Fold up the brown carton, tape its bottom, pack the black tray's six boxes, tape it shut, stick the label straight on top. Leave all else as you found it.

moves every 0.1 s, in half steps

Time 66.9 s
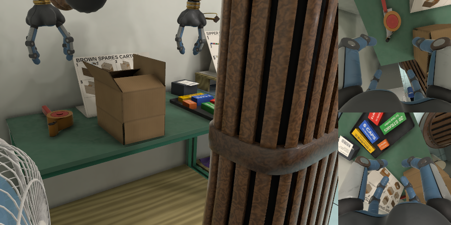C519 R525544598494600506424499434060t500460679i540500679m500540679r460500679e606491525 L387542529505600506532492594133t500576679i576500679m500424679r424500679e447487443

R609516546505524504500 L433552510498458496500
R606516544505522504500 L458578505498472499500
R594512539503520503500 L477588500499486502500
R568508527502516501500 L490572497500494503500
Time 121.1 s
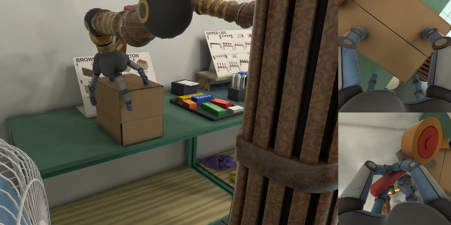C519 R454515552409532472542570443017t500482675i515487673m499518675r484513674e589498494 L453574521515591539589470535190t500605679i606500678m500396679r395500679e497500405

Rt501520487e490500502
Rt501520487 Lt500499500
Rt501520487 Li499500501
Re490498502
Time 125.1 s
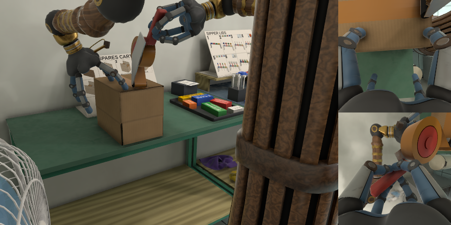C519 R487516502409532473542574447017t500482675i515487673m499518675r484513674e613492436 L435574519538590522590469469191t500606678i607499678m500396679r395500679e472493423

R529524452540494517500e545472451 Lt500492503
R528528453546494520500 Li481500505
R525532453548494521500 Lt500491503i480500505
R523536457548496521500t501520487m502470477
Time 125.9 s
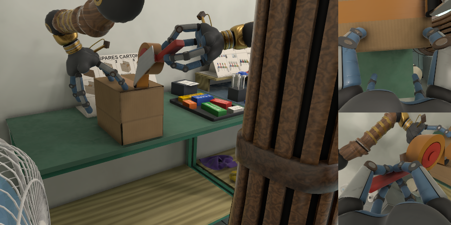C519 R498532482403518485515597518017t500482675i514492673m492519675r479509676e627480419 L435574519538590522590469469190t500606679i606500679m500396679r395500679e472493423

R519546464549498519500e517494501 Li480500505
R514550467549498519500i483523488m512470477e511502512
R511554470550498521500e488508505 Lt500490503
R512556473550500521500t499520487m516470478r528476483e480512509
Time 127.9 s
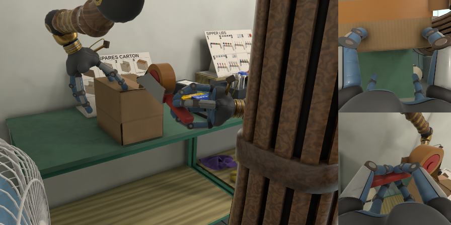C519 R505568465401490489486539591017t500482675i513496673m486519675r476506677e617490432 L435574519538590522590469469190t500605679i604500679m500396679r395500679e472493423

Rt496519488m529472480
R503496500500500500500t496519488 Lt500489502
R504492501495500496500t496519488r533478478 Li483500504
R507488501489498494500t496518488
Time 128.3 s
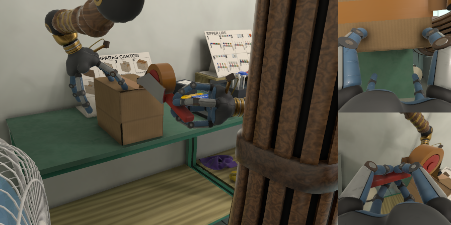C519 R505567466401492489486542590017t500482675i513496673m486519675r476506677e618489431 L435574519538590522590469469189t500605679i604500679m500396679r395500679e472493423

R510480500482496490500t496518488m529473480
R512480502478496489500t496518488
R510490500480498489500t496518488
R506502502487500494500t496518489m529473481
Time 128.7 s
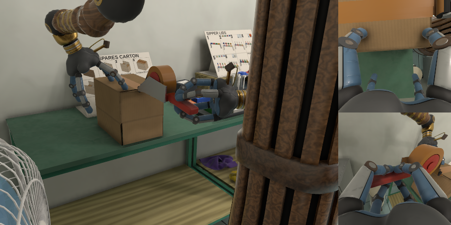C519 R507565466401499487489558581017t500482675i513496673m486519675r476506677e624486428 L435574519538590522590469470189t500604679i604500679m500396679r395500679e472493423

R501512506496500499500t496518489 Lt500490503i484500504
R495516509t496518489
R494514508t496518489
R494512508t496518489
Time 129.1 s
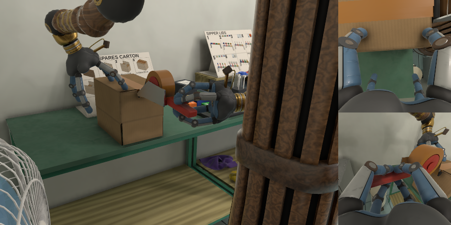C519 R506568468401499487489559580017t500482675i513496673m486519675r476506677e622488430 L435574519538590522590469470189t500605679i604500679m500396679r395500679e472493423

R499518504t496518489
R499524504t496518488i486520489 Li484500503
R499526504504500501500t496517488
R499526504t496517488 Li485500503
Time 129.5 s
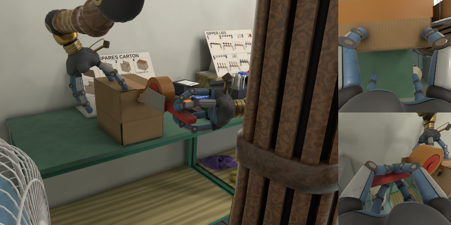C519 R506573468401499487489559580017t500482675i513496673m486519675r476506677e619490433 L435574519539590522590469470189t500604679i604500679m500396679r395500679e472493423

R499526504503500503500t496517489m530474482
R500524503t496517489
R500518503t496517489
R497510503504500501500t496517489 Lt500491503
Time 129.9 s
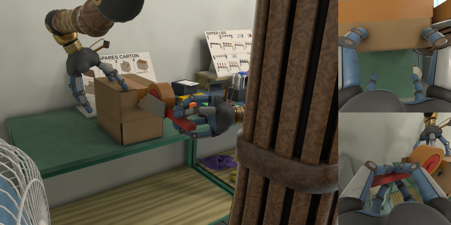C519 R506579468401498487488558580018t500482675i513496673m486519675r476506677e615492437 L435574519539590522590469470189t500604679i604500679m500396679r395500679e472493423

Rt496517489r534478477
R500500503t496517489
Rt496517489 Lt500491502i485499504
Rt496517489
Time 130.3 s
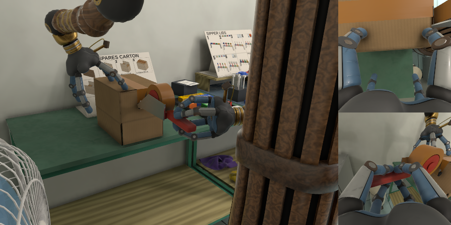C519 R506579467401498487488558581018t500482675i513496673m486519675r476506677e615492438 L435574519539590522590468470189t500604679i604500679m500396679r395500679e472493424

R499490504500500500500t496517489
R498476506495500496500t496517489
R495456509492500491500t496517489e542480470 Lt500491502
R493434512486502486500t496517489e562468463 Li486499504
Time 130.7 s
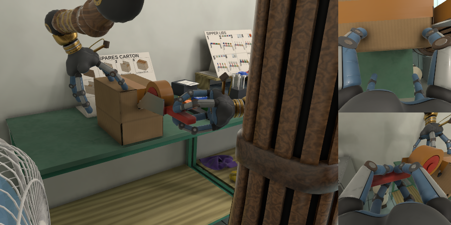C519 R506573468401504486492564577018t500481675i513497673m486519674r476506677e620490434 L435574519539590522590469470189t500604679i604500679m500396679r395500679e472493423

R492418516481502482500t496517489r534479477e567464462
R488412521480502481500t496517489e564466475
R486414527480502481500t496517489e558476493
R481420533481500482500t496517490e545486511 Lt500492502
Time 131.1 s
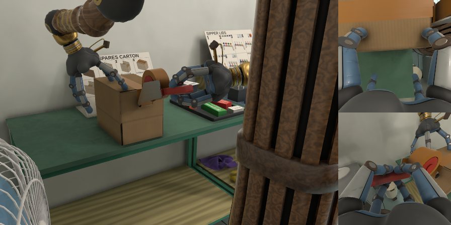C519 R503555473403519485505577563018t500481675i513498673m485519674r475505677e635483429 L435574519539590522590469470189t500604679i604500679m500396679r395500679e472493423

R476426539480500484500t495517490e533498527
R472432544478500482500t495517490e504508521 L504514498
R468438549478500482500t495517489i486516490m532475483e466516501
R464444553476500483500t495517489e450524508
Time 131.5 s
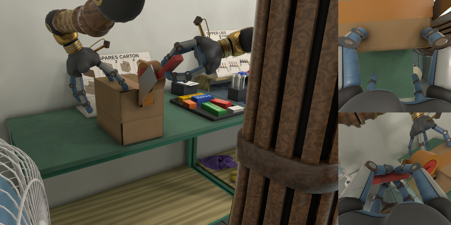C519 R497543481407530481517585550017t500481676i513500674m483518674r474504677e637484432 L435574519538590522590469470189t500604679i604500679m500396679r395500679e472493423

R462446556472498480500t495517489e448534535
R467454550475498483500t495518489r536481476e456532544
R476464539483500489500t495518489 Lt500492502i486498504
R487478523492500494500t495518489
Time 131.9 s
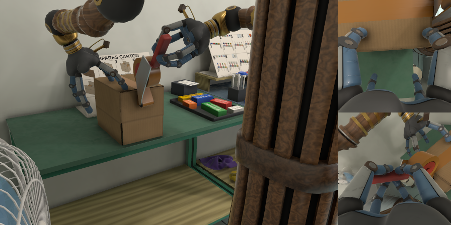C519 R490533492412539473531590530017t500481676i513502674m482518674r474503677e627490440 L435574519538590522590469470190t500605679i604501679m500396679r395500679e472493423

R496492507t500517489i481498486m518476485r534497480
Li487498504
hold
Li490498503r501500500
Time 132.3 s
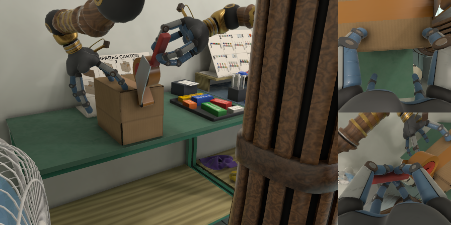C519 R490533493412539472531590529017t500481676i512499672m482518674r474505677e626491441 L435574519538590522590469470189t500605679i604500679m500396679r395500679e472493423

R503494497502502501500 L504502495t500491500i491499500m500506499r507500500
R505486494498504499500 L501486496494502508500t500487500i489499500m500511500r512500500
R509474486494508495500 L497464495499506507500m500511500r512500500
R515464479487514487500 L494444495508514506500t500493500i489500500m500511500r511500500
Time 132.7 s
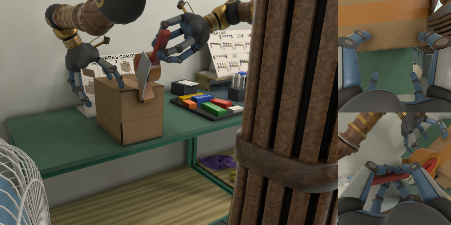C519 R490530492413541474535590524017t500481676i512497672m483518674r475506677e627489439 L434570518537591521590471468168t500593679i595500679m500405679r406500679e473494422

R519454474484516485500 L489448494518522507500t500496500i490500500m500511500r511500500
R518448478483518486500i481505486m514475484r532493481 L485462496526532506500t500496500i490500500m500511500r512500500
R512442504486514489500 L483474496532536505500t500495500i489500500m500511500r512500500
R504436537492508491500 L480480499532538505500t500493500i489500500m500511500r512500500
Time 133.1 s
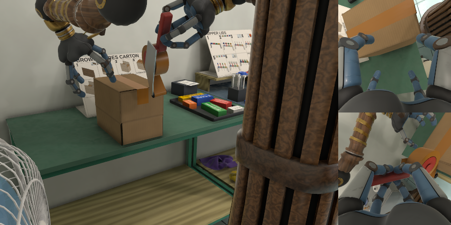C519 R494519489415548479548588507017t500481676i512497672m484518674r475506677e629486432 L431561518538588530581484444150t500588679i583500679m500418679r419500679e474494419

R498434568498504496500 L479482501532538505500t500492500i489500500m500511500r512500500
R495438589503500500500 L479480501533538504500t500491500i489500500m500512500r512500500
R497460598511496499500i481506487m513475484r532492481 L481480498535538505500t500491500i489500500m500512500r512500500
R500490601521494494500 L484480497533538507500t500491500i489500500m500512500r512500500
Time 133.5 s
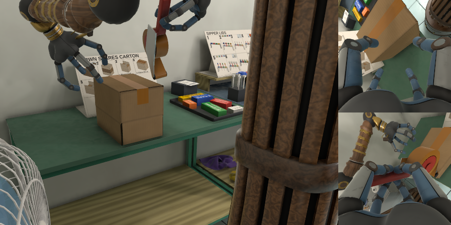C519 R493507507416551480551586508017t500481676i512497672m484518674r475506677e619493444 L426557518545581539561504421127t500577679i570500679m500431679r433500679e470494419

R503518601529494493500 L484480497532538505500t500491500i488500500m500512500r512500500
R503538603536494491500 L484478497533538504500t500490500i488500500m500512500r512500500
R505548605537492489500i481507487m512475484r532491482 L481480498535538505500t500488500i487500500m500512500r512500500
R505550605539492488500 L481482498535538505500t500488500i487500500m500513500r512500500
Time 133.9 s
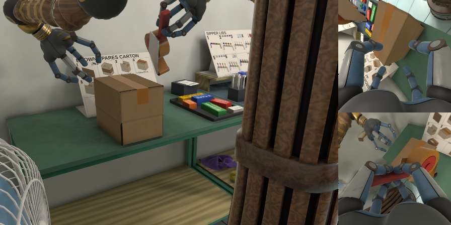C519 R493517534422562490556576534017t500481676i513497672m484518674r475506677e609498458 L422552518555571544531532410097t500563679i555500679m500447679r449500679e464491420

R504552606539492488500 L483480499532538505500t500488500i487500500m500513500r512500500
R504550606539494488500t501516490i481507486m512475484r532490481 L484480500532538505500t500488500i487500500m500513500r513500500
R506550606539494488500 L499484507527532504500t500488500i487500500m500513500r512500500
R508550604539492488500 L517486517520522504500t500488500i493500500m500506500r506500500
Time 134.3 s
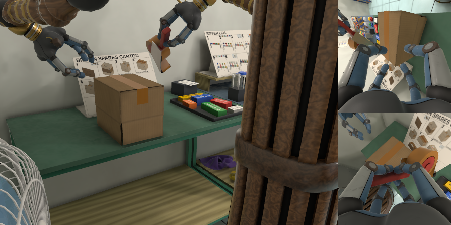C519 R494530559429570503560558556017t500481676i513497673m484518674r475506678e601500469 L420548520565563543506553415067t500548679i540500680m500462679r463500679e455487423

R511550594540492486500 L528490520510514503500t500488500i493500500m500505500r504500500
R519550578540490483500 L530494517t500491500i497500499m500502499r502500499
R529552552542486477500t501516490i480508486m511475484r532489481 L522498511t500493497i485500494m500515494r514500494
R540552527542484470500 Lt500498500i499500500m500501500r501500500
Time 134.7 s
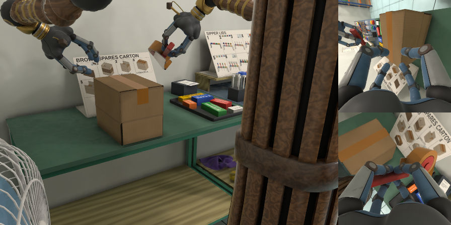C519 R498542575439578517559530575017t500481676i513497673m484518674r475506678e596500475 L425548523566562542502555416047t500537678i530500677m500470677r470500677e456487425

R546554507542482465500 Lt500497499i496500499m500504499r503500499
R549554496540480463500 Lt500491498i491500497m500508497r508500497
R549554496542480465500t501516490i480509485m510475484 Lt500499501i503500501m500496501r496500501
R549556496542480465500t501516490r532488481 Lt500501501
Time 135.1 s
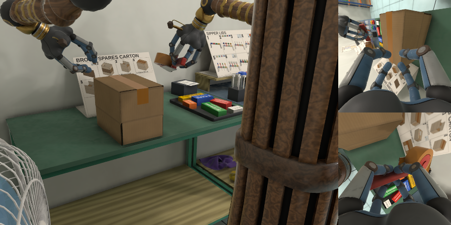C519 R509555576458585533549490587017t500482676i513498673m484518674r475506678e601500470 L425548523566562542502555416041t500532678i528500677m500472676r472500676e456487425

R548554495540480463500t501516490 Lt500504502
R548550495538482466500t501516490i479509484
R538540495532486474500t502516490
R526526493522490482500t502515490m510476484r533489480 L503498497
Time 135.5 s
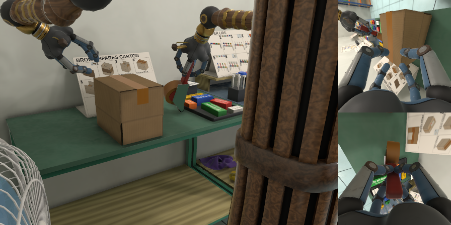C519 R518566576472583549531460586015t500482675i513495673m485517674r475506678e606499464 L425548523566562542502555416050t500535679i534500679m500465678r466500678e456487425

R515512494512496492500t502515491
R505504497504500498500t502515491i478513484m508478485r533487480
Rt502515491i479514484
Rt502515491m507478486
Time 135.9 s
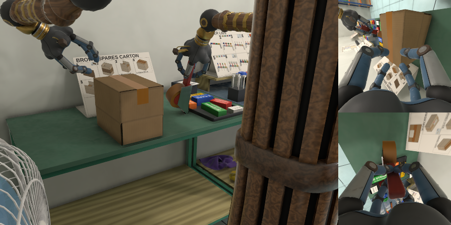C519 R520567576474582551530456585015t500482675i513495673m484517673r475506678e608499463 L425548523566562542502555416050t500535679i534500679m500465678r465500678e456487425

Rt502515491r533486479
Rt502515491i479514484
Rt502515491i479515484r534486479
Rt502515491 L506496499
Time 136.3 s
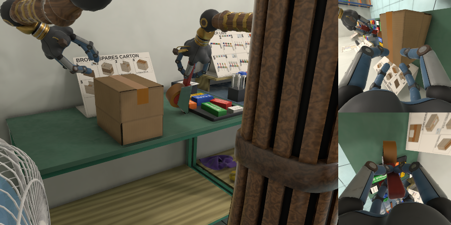C519 R520567576475582551530456585015t500482675i513496673m484516673r474506678e608499463 L425547523566562542502555416050t500535679i534500679m500465678r465500678e456487425

Rt502515491m507478486r534485479
Rt502514491 L503498500
Rt502514491i478515483
Rt502514491r534485478
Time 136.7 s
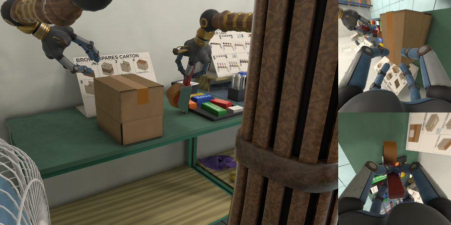C519 R520567576475582551530456585015t500482675i513496673m484516673r474505678e608499463 L425547523566562542502555416050t500535679i534500679m500465678r465500678e456487425

R501500498t502514491i478516483m507479486 L501500498
R501508498t502514491e497510510 L501508498e490506500
R503520500t502514491r535484478e498524509 L503520500e491520498
R504534498t502514492m507479487e495538506 L504534498e494532501
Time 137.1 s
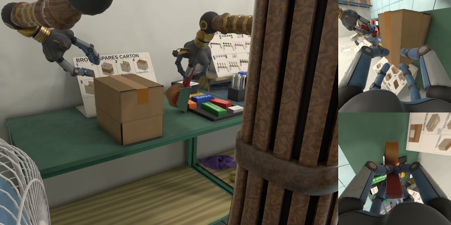C519 R519569576475582552530456585014t500482675i512496672m483516673r474505678e608501463 L425550523566562542502555416050t500535679i534500679m500465678r465500678e456489424

R504550498t502514491i480517484e495542506 L503544500e496538505
R503560500t502514492i480517485e492544509 L500550500e495538506
R500552503t503514491m507480488e492542506 L502548501e496538505
R503542500t503514491m509482489e493542505 L503540500e497538503
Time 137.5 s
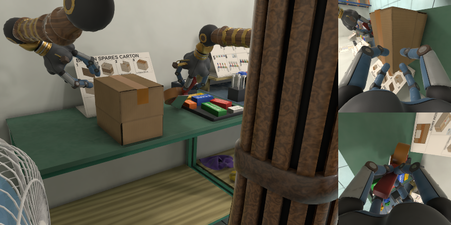C519 R519581576474581552530455584013t500482676i511498671m480515672r473503679e608510463 L425562523566562542502555416050t500535679i534500679m500465678r465500678e455498425

R503538497t503514491r536486476e495542506 L504536498e499538502
R503538497t502514491i482515487m511482490e494542508 L503536497e496538502
R503538500t502514491m512482490e491542508 L503536497e496538502
R503540500t502514491r537486475e491542508 L503536500e497538503
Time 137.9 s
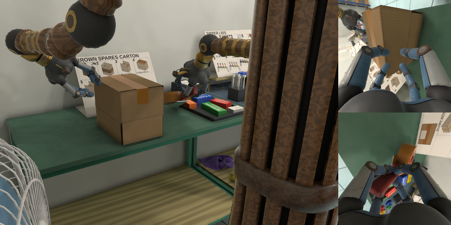C519 R520590576474581552530455584013t500482676i511498671m480515672r473504679e608519463 L425571523566562543502555416050t500535679i534500679m500465678r465500678e455507424

R502540501t502514491m512483491e491542508 L503538500e496538505
R503542500t502514491r538486475e491542508 L503540500e495538503
R503538500t502514491m513483491e491542508 L503538500e496538502
R503530500t502514491i482514487r538487474e492542509 L501528498e497538503
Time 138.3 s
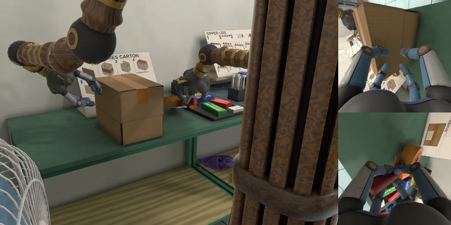C519 R519598576474581552529455585013t500482676i511498671m480515672r473504679e608528463 L425579523566562542502555416050t500535679i534500679m500465678r465500678e455516424

R503518500t502514491e492534509 L501516498e499530502
Rt502514491
Rt502514491
Rt502514491m514484492
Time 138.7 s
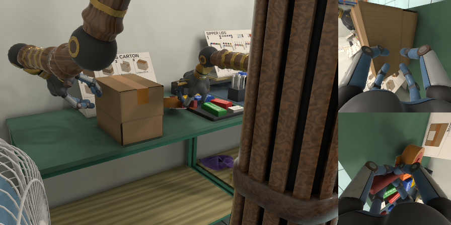C519 R520600576474581552529455585013t500482676i511498671m480515672r473504679e609532463 L425581523566562543502555416050t500535679i534500679m500465678r465500678e456521424

Rt502514491r539487473
Rt502514491i483514488
R503502500500500500500t502514491
R504506501502496501500t502514491
R504514501505492504500t502514491m515484492
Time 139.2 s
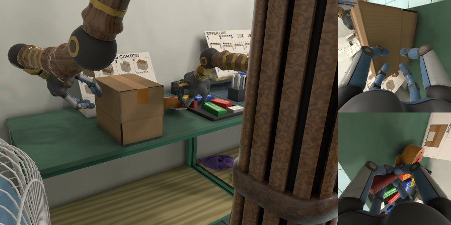C519 R520601576472580553527454584013t500482676i511498671m480515672r473504679e609532462 L425581523566562542502555416050t500535679i534500679m500465678r465500678e456520424

R504524501512486507500t502514491r539487472
R507530501518482510500t502515491m515485493
R507530501520480511500t502515491i483513488
R507532501518480510500t502515491r540487472
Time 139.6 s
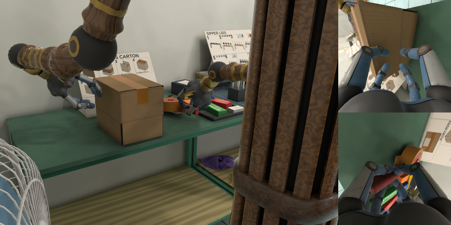C519 R520608577460570559520444580013t500482676i512499671m480515672r473504679e614531459 L425581523566562542502555416050t500535679i534500679m500465678r465500678e456521424

R507530501515482507500t502515491m516485493
R506528499511486506500t502515491i482512488
R504524498506492505500t502515491
R503518497t502515490r540488471
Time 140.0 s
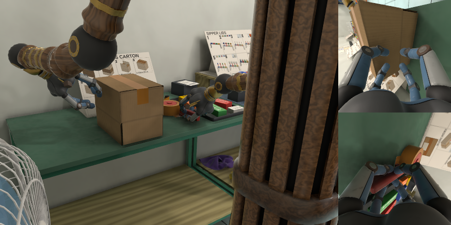C519 R521614578452563561515438577014t500482676i512498672m481515672r473504679e617531460 L425581523566562542502555416050t500535679i534500679m500465678r465500678e456520424

R501512496t502515490
R503512497t502515490i482512487m516486493r540487471
Rt502514491m516485493
Rt502514491
Rt502514491
Rt502514492m516485494 L503498500
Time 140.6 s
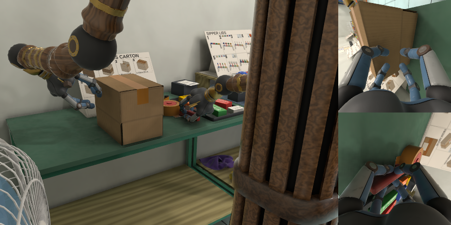C519 R521614577452563561515437576014t500483675i512499672m481516672r473505679e617531460 L425581523566562542502555416050t500535679i534500679m500465678r465500678e455520424

R503498500503500503500t502514492
Rt502514492r540487471
R500500500t502514491i482511487r541487470
Rt502514491
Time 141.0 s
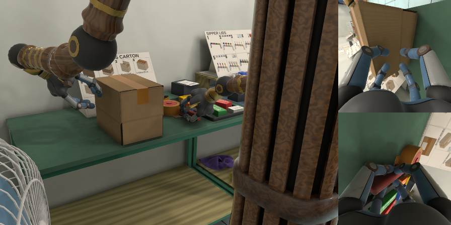C519 R521614578452561563516436575014t500482676i512499672m481516673r473504679e617531459 L425581523566562542502555416050t500535679i534500679m500465678r465500678e456521424

Rt502514491
R501498498503500503500t502514491
Rt502514491m517486494
Rt502514491
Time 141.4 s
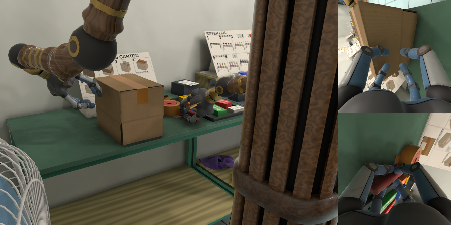C519 R521614578452560564516435574014t500482676i512499672m481516673r473504679e617531459 L425581523566562542502555416050t500535679i534500679m500465678r465500678e456521424

Rt502514491
R501500498494500498500t501509495i489506493m505491496r527492484
R500506497491500495500t500501499i498501499m502498500r505498498 L500498497503500500500
R500510497490500497500t500499500i501500500m500501500r499500500
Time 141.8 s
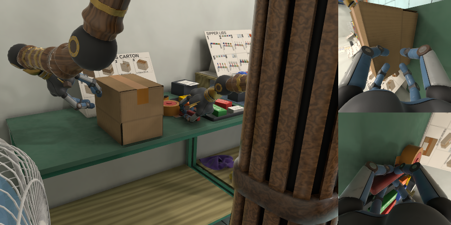C519 R521614578453563561515437576015t500482676i512499672m480517673r472506679e616531460 L425581523566562543502556417050t500535679i534500679m500465678r465500678e456520424

R503506497t500498500i502500500m501501500r499499500 L500498497
R501498498t500497500i503500500m501501499r499499499
R503486497t500497500i503500500m501501499r499499499
R503472497t500490501i512501503m504509502r494497499 L501498498
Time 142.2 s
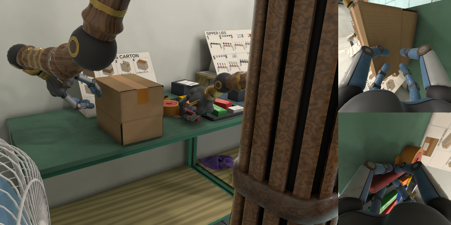C519 R521613577453565560515439578022t500478676i516498672m480520673r469505679e617531460 L425581523566562543502556417050t500535679i534500679m500465678r465500678e456521424

R504452495t500481502i520501505m512519504r488496499
R498434499498498499500t500477502i525501506m513526505r484496500
R490424510495498496500t500481502i523501504m512522504r486498500
R475424524488498493500t500490501i516501502m509513502r492499500
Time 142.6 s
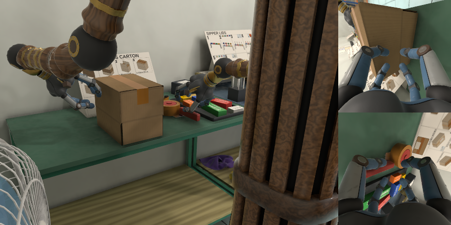C519 R520598578454568557513441580070t500454678i541500678m494544678r454501679e619530459 L425581523566562543502556417050t500535679i534500679m500465678r465500678e456521424

R456436539479498488500r497499500
R442446546471496482500m504502500
R439458543467492481500
R441466540468490482500
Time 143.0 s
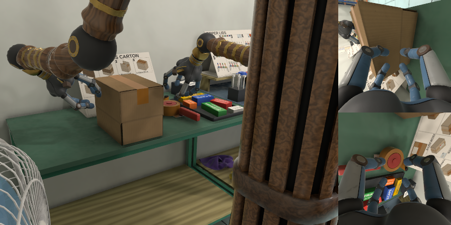C519 R507588587461583539503458591075t500452679i547500678m500548678r452500679e601534473 L425581523566562543502556417050t500535679i534500679m500465678r465500678e455520424

R447470534470488483500
R455474517475474493500
R466480501482460503500
R483488483491448514500
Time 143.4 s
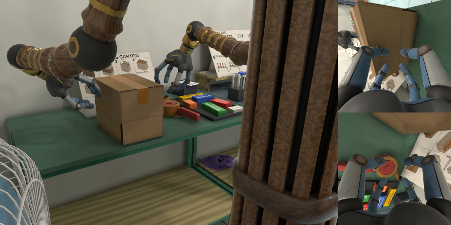C519 R498584589459589519483473595076t500452679i547500678m500548678r452500679e583532488 L425581523566562543502556417050t500535679i534500679m500465678r465500678e456521424

R494494472499440523500
R499496466502438530500
R497496466502438530500
R495498468502438530500
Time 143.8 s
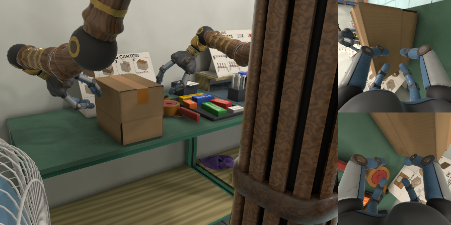C519 R496582580438578492444463574076t500452679i547500678m500548678r452500679e583532490 L425581523566562543502556417050t500535679i534500679m500465678r465500678e456521424

R495498468500440528500
R494498467500440528500e459486547
R488498464501442527500
R477496458501454521500
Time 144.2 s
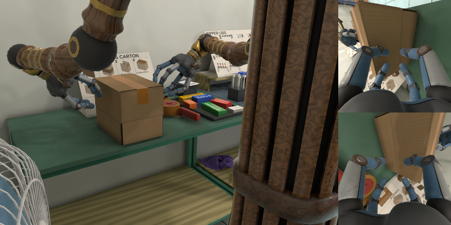C519 R493582572433564463427449545076t500452679i547500678m500548678r452500679e577530498 L425581523566562543502556417050t500535679i534500679m500465678r465500678e456521424

R472498459500468513500
R472498464501482506500
R477498474
R489498486
